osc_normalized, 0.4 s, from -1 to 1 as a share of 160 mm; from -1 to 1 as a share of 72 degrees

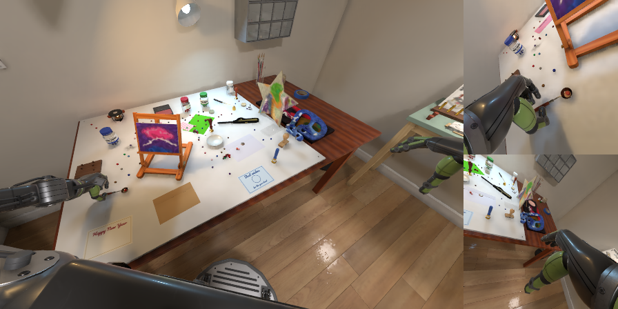R 420 -404 268, 18 2 -98, 97 18 18, 96, tips 15 -12 123, 21 106 124, 4 106 125, -13 107 122, -28 104 102. L 312 567 24, 0 1 -100, -88 -47 -1, 10, tips 17 -29 107, 18 -65 108, 7 -43 74, -10 -40 66, -21 -39 60. Base. Head 10 48. Camera 97 14 592, 66 12 -74, 17 -98 0

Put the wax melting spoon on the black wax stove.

[0.000, 0.000, 0.000, 0.000, 0.000, 0.000, -1.00, 0.000, 0.000, 0.000, 0.000, 0.000, 0.000, 0.000, 0.000, 0.000, 0.000, 0.000, 0.000, 0.000, 0.000, 0.000, 0.006, 0.003, -0.015, 0.000, 0.000, -0.010, 0.80, 0.000, 0.000, 0.000, 0.000, 0.000, 0.000, 0.000, 0.000, 0.000, 0.000, 0.000, 0.000, 0.000, 0.000, 0.000, 0.000, 0.000, 0.000, 0.000, 0.000]
